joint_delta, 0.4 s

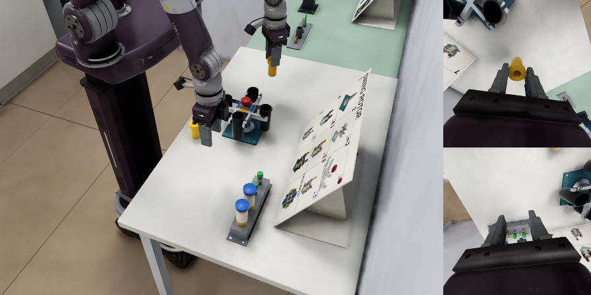R joints -2 18 38 98 0 25 -8, 411 -179 187, 0 0 -100, -17 99 0, 48. L joints 6 17 38 106 -2 18 45, 379 225 179, 1 1 -100, -76 65 0, 36. Torso joints 830. Base. Camera 858 -773 920, -39 56 -73, 84 55 -3

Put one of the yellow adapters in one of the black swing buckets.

R500500500499501500499500 L334463483524522533626493 B500500500
